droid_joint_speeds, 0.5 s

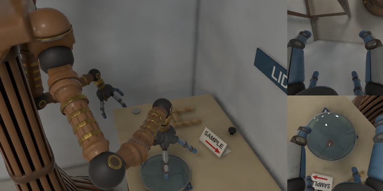R joints 96 67 -117 128 55 -85 -26, 417 -420 910, 0 0 -100, 43 90 0, 195, tips 0 -109 179, 144 0 159, 0 111 178, -146 0 157. L joints 9 -13 10 104 14 -75 6, 503 346 702, 33 -10 -94, -85 -45 -25, 195, tips 0 110 179, 110 0 179, 0 -110 179, -110 0 179. Torso joints 469. Base. Camera -99 -1219 1911, 39 72 -57, 86 -50 -5

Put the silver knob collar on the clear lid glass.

[-0.09, -0.07, -0.01, 0.03, -0.06, -0.05, 0.13, 0.11, 0.000, 0.026, 0.000, 0.002, 0.000, -0.001, 0.000, -0.029, 0.001, 0.000, 0.000, 0.000, 0.00, 0.00, 0.00, 0.00, 0.00, 0.00, 0.00, 0.00, 0.000, 0.000, 0.000, 0.000, 0.000, 0.000, 0.000, 0.000, 0.000, 0.000, 0.000, 0.000, 0.000, 0.000, 0.000, 0.000]
